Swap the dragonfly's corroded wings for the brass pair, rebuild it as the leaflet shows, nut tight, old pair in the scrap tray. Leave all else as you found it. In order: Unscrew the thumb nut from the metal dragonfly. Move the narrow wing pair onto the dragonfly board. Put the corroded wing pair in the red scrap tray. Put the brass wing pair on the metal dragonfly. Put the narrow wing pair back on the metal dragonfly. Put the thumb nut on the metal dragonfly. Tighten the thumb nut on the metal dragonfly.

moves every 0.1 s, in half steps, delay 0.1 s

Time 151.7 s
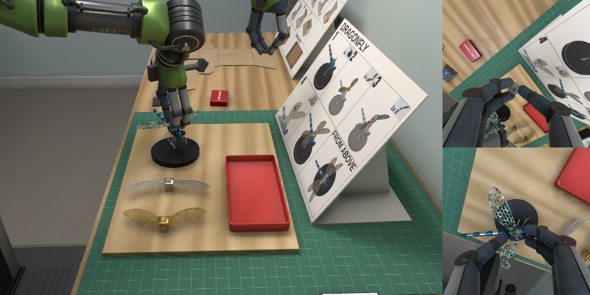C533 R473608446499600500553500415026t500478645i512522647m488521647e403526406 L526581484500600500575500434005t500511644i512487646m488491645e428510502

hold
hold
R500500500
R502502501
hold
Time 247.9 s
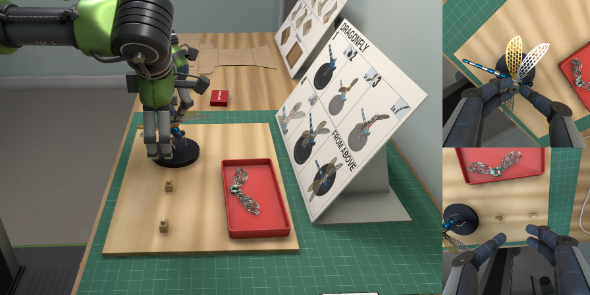C533 R473594399500600500503500400032t500475645i512524647m488524647e389531394 L473604445500600500575500434008t500513644i512487645m488488645e385530497

Lt500477487i500519492m500518492
Lt500478488
L496498502500506500500
L496498502500518500500m500516493
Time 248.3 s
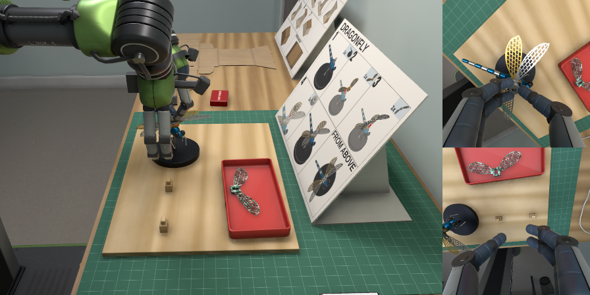C533 R473594399500600500503500400032t500475645i512524647m488524647e389531394 L473604445500600500575500434005t500511643i512488645m488490644e385530497

L497498501498530499500
L497498501498536499500
L497498501498538499500
L496496502500538500500
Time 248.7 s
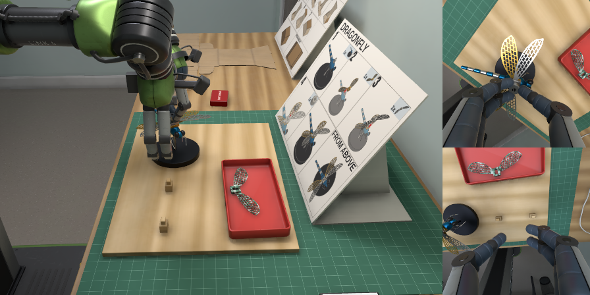C533 R473594399500600500503500400032t500475645i512524647m488524647e389531394 L473604445500600500563500422005t500511643i512488645m488491645e386530497

L496496502500540500500
L497498501500542500500
L497498501498542499500
L497498501498542499500
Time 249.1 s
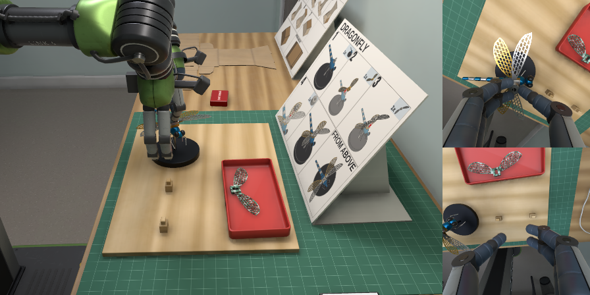C533 R473594399500600500503500400032t500475645i512524647m488524647e389531394 L473604445500600500543500410005t500511643i512488645m488491645e388530497

L494498501498542499500
L494498501500542500500
L497498501500544500500i500520491
L497498501500544500500
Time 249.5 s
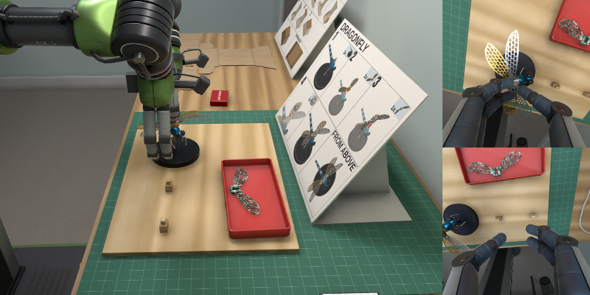C533 R473594399500600500503500400032t500475645i512524647m488524647e389531394 L473604445500600500520500402005t500511643i512488645m488491645e391529496

L496498502500544500500
L496496502500544500500
L496496502499544502500
L497496501499544502500
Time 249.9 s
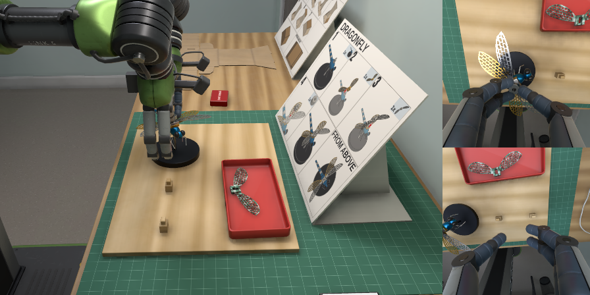C533 R473594399500600500503500400032t500475645i512524647m488524647e389531394 L472604445501600500494500400005t500511643i512488645m488491644e395528495

L497498501499546502500
L496498502500546500500
L498498503500546500500
L498498503500546500500
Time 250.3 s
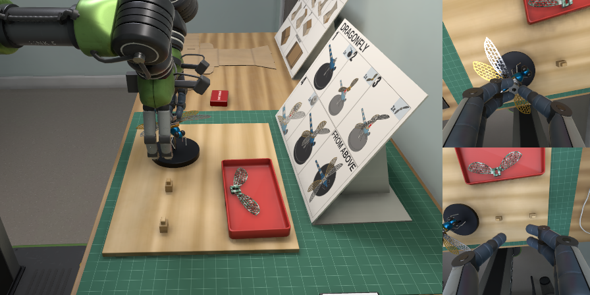C533 R473594399500600500503500400032t500475645i512524647m488524647e389531394 L472604445500600500468500405005t500511643i512488645m488491645e400526493

L498498503500546500500
L498498503500546500500
L498496503500544500500
L498496503499544502500
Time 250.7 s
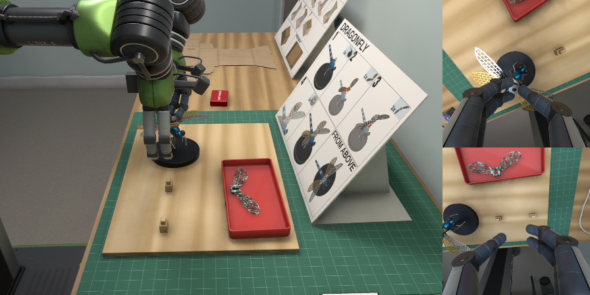C533 R473594399500600500503500400032t500475645i512524647m488524647e388531394 L472604445500600500444500417005t500511643i512488645m488491644e404523491

L498496503499546502500
L498498503500546500500
L499498502500546500500t500479489i500520490m500514493
L499498502500544500500
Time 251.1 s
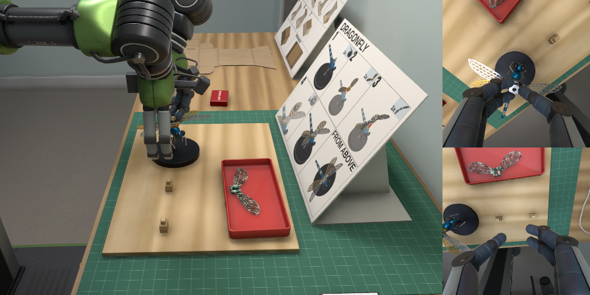C533 R473594399500600500503500400032t500475645i512524647m488524647e389531394 L472604446500600500424500435005t500511643i512488645m488491644e409521489

L499496502500544500500
L499496502500544500500
L499496502500544500500
L499496502500544500500
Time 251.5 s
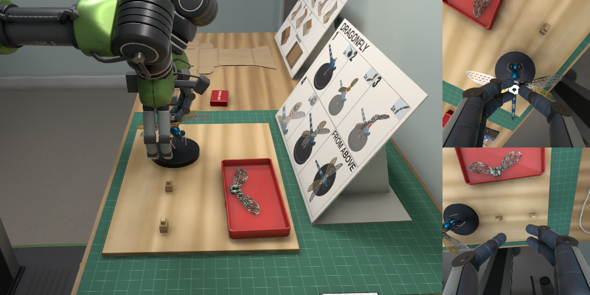C533 R473594399500600500503500400032t500475645i512524647m488524647e389531394 L472604446500600500410500456005t500511643i512488645m488491644e413518486

L496496502500544500500
L496496502500544500500
L496496502500542500500
L497496501502542501500
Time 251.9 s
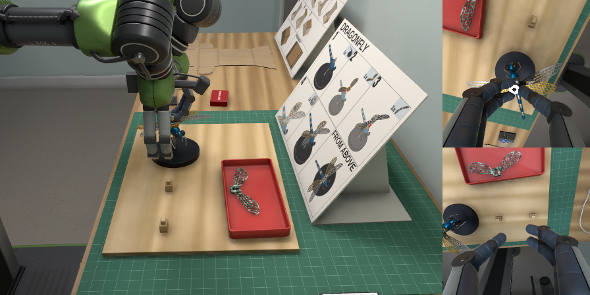C533 R473594399500600500503500400032t500475645i512524647m488524647e389531394 L472604446500600500402500481005t500511643i512488645m488491644e416515484

L499496502502542501500
L499496502500542500500
L499496502500540500500
L497498501500538500500
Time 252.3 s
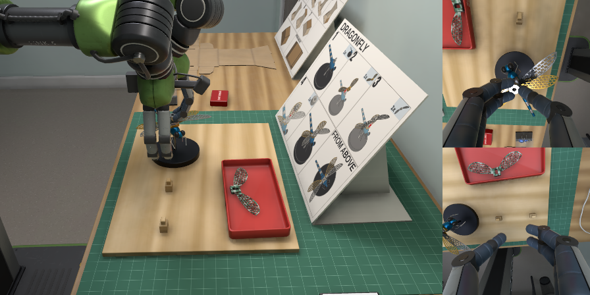C533 R473594399500600500503500400032t500475645i512524647m488524647e388531394 L472604446500600500400500505005t500511643i512488645m488491644e419512481

L499496502500538500500
L499496502500538500500
L499496502500532500500i500521489
hold
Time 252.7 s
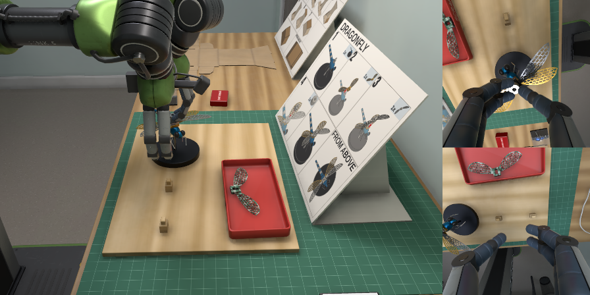C533 R473594399500600500503500400032t500475645i512524647m488524647e388531394 L472604446500600500404500527005t500511643i512488645m488491644e420511478

hold
hold
hold
L497498501500512500500
L497498501500526500500
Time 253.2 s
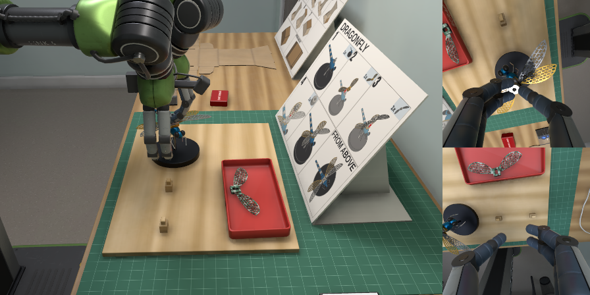C533 R473594399500600500503500400032t500475645i512524647m488524647e388531394 L472604446500600500405500532005t500512643i512488645m488491644e421510478

L497498501500536500500
L499496502500540500500
L499496502500540500500
L499496502501540498500
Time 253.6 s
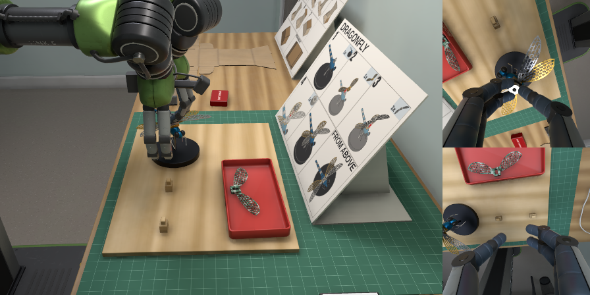C533 R473594399500600500503500400032t500475645i512524647m488524647e388531394 L472605446500600500412500548005t500512643i512488645m488491644e421509476

L499496502501542498500
L499496502501542498500
L499496502500544500500
L497496501500544500500
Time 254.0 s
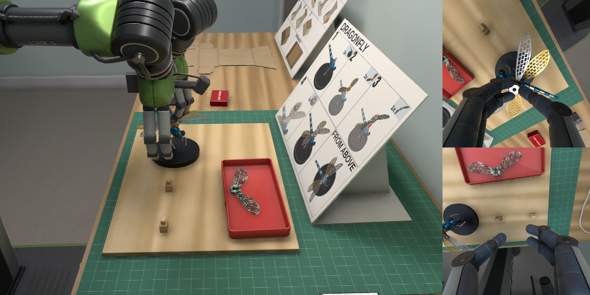C533 R473594399500600500503500400032t500475645i512524647m488524647e388531394 L473604446500600500426500567005t500512643i512488645m488491644e419510475

L499496502500544500500
L499496502500544500500
L499496502500544500500
L499496502501546498500
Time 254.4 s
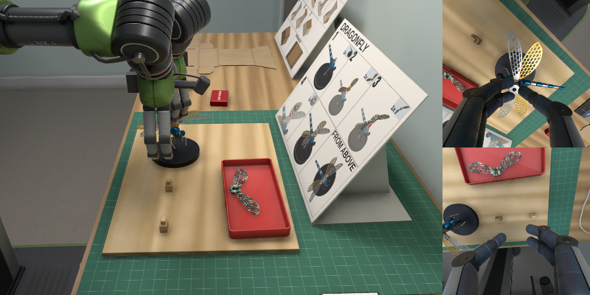C533 R473594399500600500503500400032t500475645i512524647m488524647e388531394 L473604446500600500445500584005t500512643i512488645m488491644e416512474

L497496501501546498500
L499496502500546500500
L499498502500546500500
L499498502500546500500
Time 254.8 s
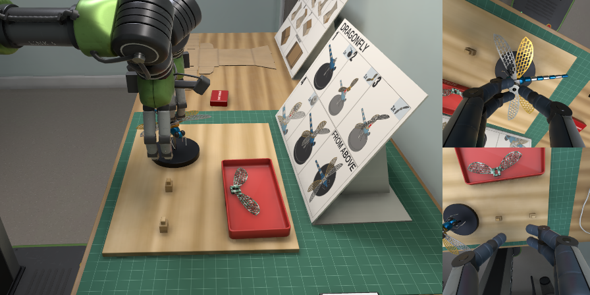C533 R473594399500600500503500400032t500475645i512524647m488524647e388531394 L473604446500600500470500595005t500512643i512488645m488491644e413514475

L499496502501546498500
L498496503501546498500
L499496502500546500500
L499498502500548500500
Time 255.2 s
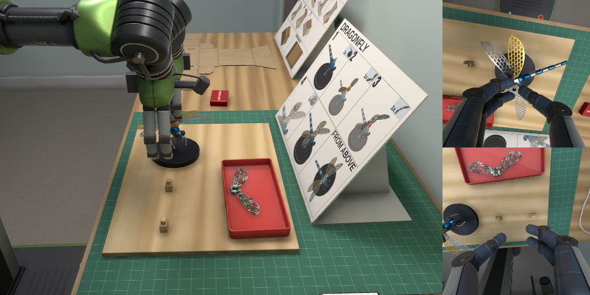C533 R473594399500600500503500400032t500475645i512524647m488524647e388531394 L473604446500600500496500600005t500512643i512488645m488491644e408517476

L499496502500548500500
L497496501499548497500
L497496501499546497500
L497498501500546500500
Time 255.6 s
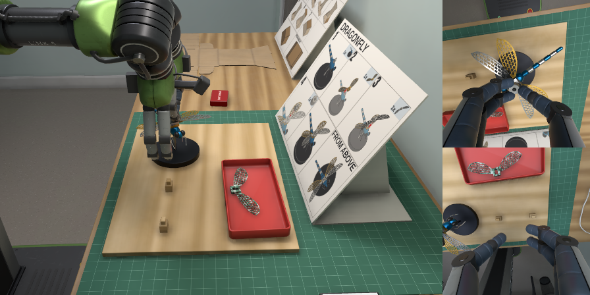C533 R473594399500600500503500400032t500475645i512524647m488524647e388531394 L473604446500600500524500597005t500512643i512488645m488491644e404520479

L497498501500548500500
L498498503500548500500
L498496503498548499500
L498496503500546500500
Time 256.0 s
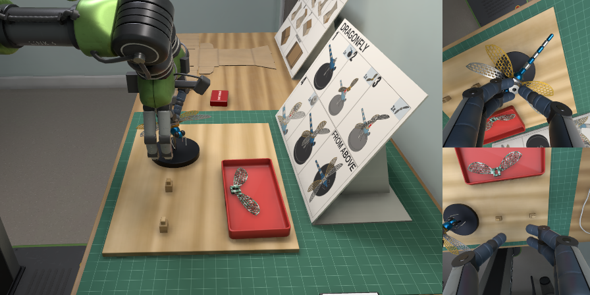C533 R473594399500600500503500400032t500475645i512524647m488524647e389531394 L473604446500600500549500587005t500511643i512488645m488491644e399523482

L499496502501546498500
L499496502501546498500t500479490i500522488m500513494
L499496502498546499500
L499496502498546499500
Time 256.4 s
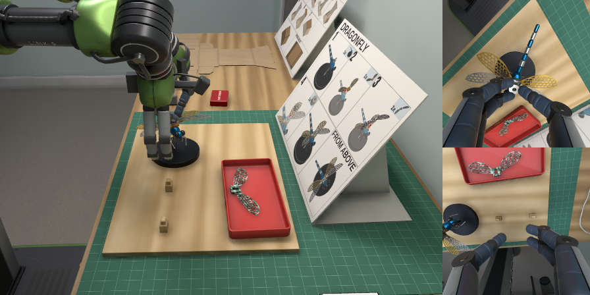C533 R473594399500600500503500400032t500475645i512524647m488524647e388531394 L473604446500600500571500570005t500511643i512488645m488491644e395526485

L499496502498546499500
L499498502500546500500
L497498501500544500500
L497498501500544500500
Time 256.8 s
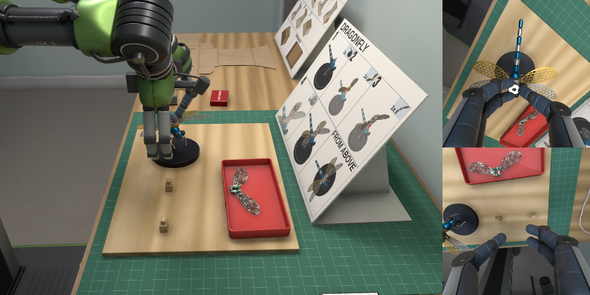C533 R473594399500600500503500400032t500475645i512524647m488524647e389531394 L473604446500600500587500549005t500511643i512488645m488491644e391527488

L496496502498544499500
L497496501498544499500
L497498501498544499500
L499498502498542499500
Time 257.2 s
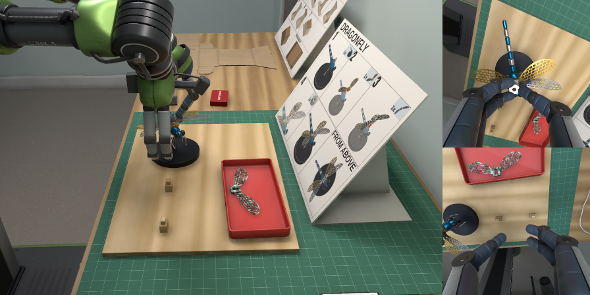C533 R473594399500600500503500400032t500475645i512524647m488524647e389531394 L473604446500600500597500525005t500511643i512488645m488491644e388529491

L498496503500542500500
L498496503500542500500
L498496503500540500500
L499498502498540499500
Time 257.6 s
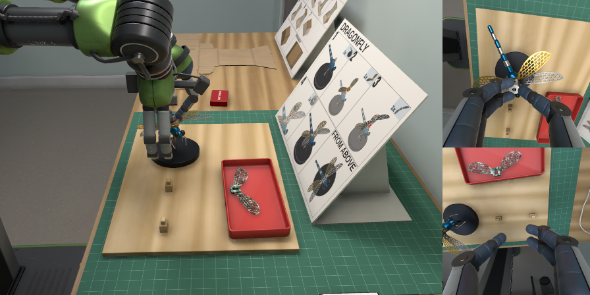C533 R473594399500600500503500400032t500475645i512524647m488524647e389531394 L473604446500600500600500500005t500511643i512488645m488491644e386530493

L497498501498538499500
L497496501498536499500
L498496503500526500500
hold
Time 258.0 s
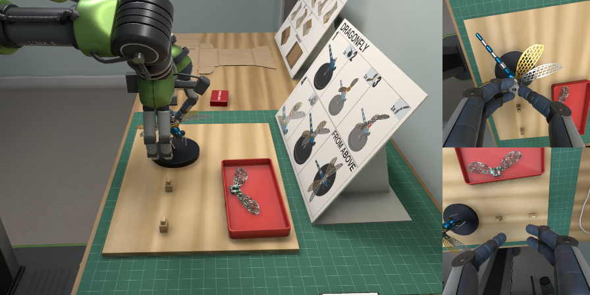C533 R473594399500600500503500400032t500475645i512524647m488524647e389531394 L473604445500600500597500478005t500511643i512488645m488491644e385530495

hold
hold
hold
Lt500489495i500512494m500507497
Lt500499500i500501500m500501500
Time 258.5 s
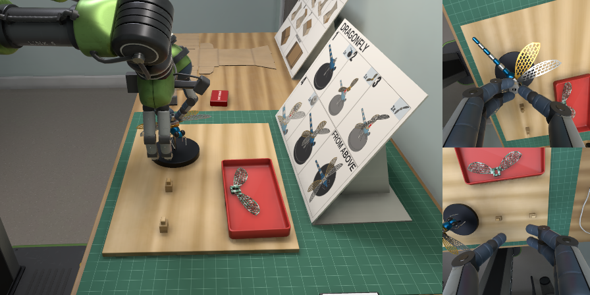C533 R473594399500600500503500400032t500475645i512524647m488524647e389531394 L473604445500600500596500472006t500512644i512487645m488490645e385530495

Lt500501500i500499500m500499500
L498498503t500503500i500498500m500498500
L498498503500500500500t500503500i500497500m500497500
Lt500509500i500492500m500490500
Lt500513501i500486501m500482501
Li500487501m500481501
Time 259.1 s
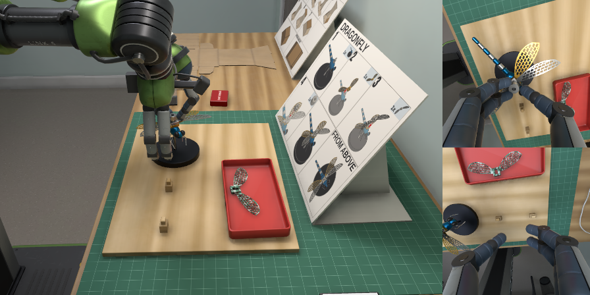C533 R473594399500600500503500400032t500475645i512524647m488524647e389531394 L473604445501600500596500471015t500517644i512483646m488486645e385530495

Lt500507501i500493501m500490501
Lm500498501
L496498500i500501500
L494494501t500501500i500501500
